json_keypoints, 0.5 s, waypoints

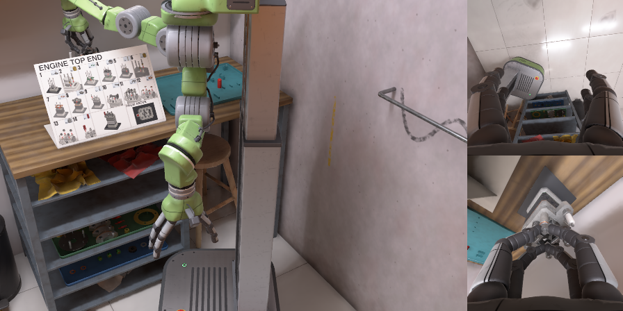R 541 -532 1028, -7 -24 -97, 96 -28 0, 6, tips 18 -11 146, 18 11 145, -18 4 145, -18 -5 145. L 96 468 924, 0 0 -100, 93 37 0, 126, tips 18 74 147, 18 -74 147, -18 -74 147, -18 74 147. Base. Camera 22 1412 1782, -4 -84 -54, -100 3 2
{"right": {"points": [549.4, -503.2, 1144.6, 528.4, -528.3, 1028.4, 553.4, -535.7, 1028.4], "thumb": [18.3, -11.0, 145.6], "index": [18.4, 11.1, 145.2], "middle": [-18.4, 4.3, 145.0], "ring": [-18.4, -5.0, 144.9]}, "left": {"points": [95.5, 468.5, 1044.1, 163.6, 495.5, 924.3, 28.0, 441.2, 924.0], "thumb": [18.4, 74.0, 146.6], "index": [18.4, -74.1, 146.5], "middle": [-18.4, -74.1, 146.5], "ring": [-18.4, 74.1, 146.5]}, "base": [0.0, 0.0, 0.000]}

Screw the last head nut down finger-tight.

{"right": {"points": [548.0, -516.0, 1144.5, 526.0, -516.3, 1026.1, 535.6, -533.9, 1026.1], "thumb": [18.5, 15.6, 128.9], "index": [18.4, -25.7, 121.6], "middle": [-18.4, -32.0, 117.3], "ring": [-18.4, 31.0, 118.0]}, "left": {"points": [95.7, 468.4, 1044.2, 163.8, 495.5, 924.3, 28.1, 441.2, 924.1]}}
